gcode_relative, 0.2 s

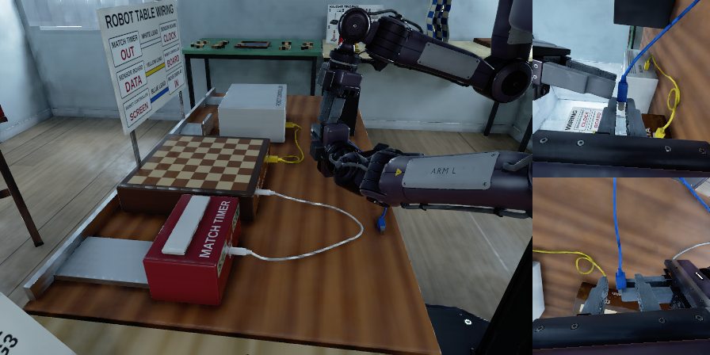R 424 -168 929, 19 8 -98, -42 91 0, 37. L 447 -146 906, 36 -93 0, 0 0 -100, 12. Base. Camera 459 613 1216, 12 -86 -50, -99 -14 -1

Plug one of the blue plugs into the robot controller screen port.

T1 G91 G1 X2.1 Y-0.1 Z-8.1 A0.0 B0.1 C0.0 S32.1
T2 G91 G1 X0.0 Y0.0 Z0.0 A0.0 B0.0 C0.0 S0.3
